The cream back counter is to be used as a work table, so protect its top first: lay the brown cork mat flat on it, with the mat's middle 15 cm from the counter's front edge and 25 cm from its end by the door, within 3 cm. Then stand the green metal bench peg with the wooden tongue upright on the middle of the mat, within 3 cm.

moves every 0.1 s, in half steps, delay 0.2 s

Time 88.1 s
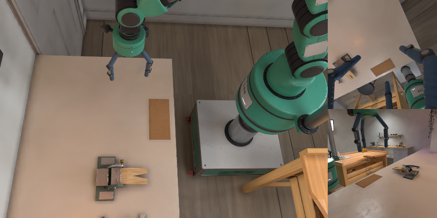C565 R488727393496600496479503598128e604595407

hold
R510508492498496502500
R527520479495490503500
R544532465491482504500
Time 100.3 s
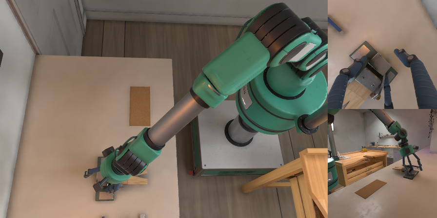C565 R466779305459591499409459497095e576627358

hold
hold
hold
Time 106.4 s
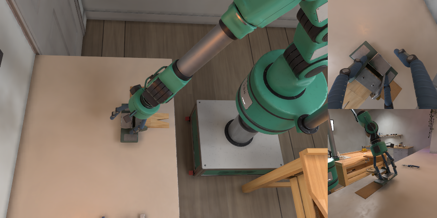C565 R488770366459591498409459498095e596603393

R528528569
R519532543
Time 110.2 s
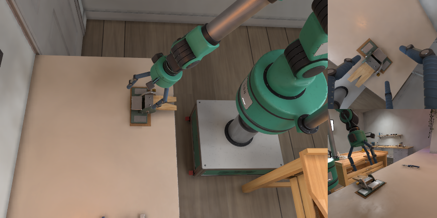C565 R505750384459591499409459498128e621590404

R502480500
hold
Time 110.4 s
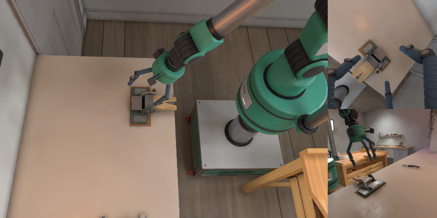C565 R506746385459591499409459498128e625588405

hold
hold
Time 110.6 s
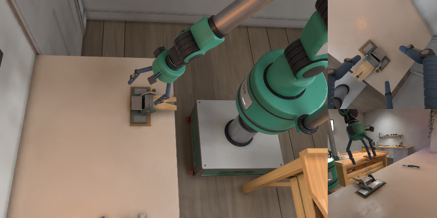C565 R506745385459591499409459498128e625588405

hold
hold
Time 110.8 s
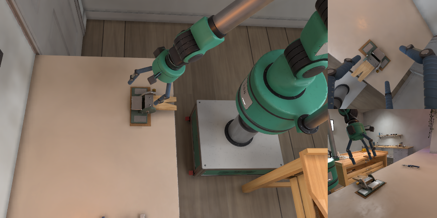C565 R506745385459591499409459498128e625588405

hold
hold
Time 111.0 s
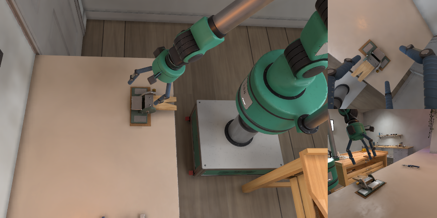C565 R506745385460591499409460498128e625588405

hold
hold
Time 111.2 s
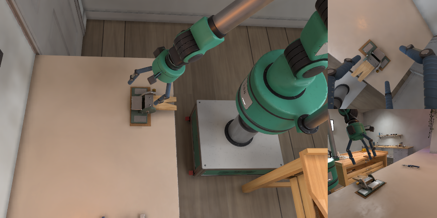C565 R506745385460591499409460498128e625588405

hold
hold
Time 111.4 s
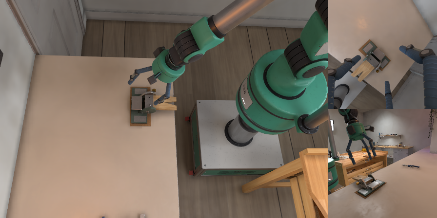C565 R506745385460591499409460498128e625588405

done
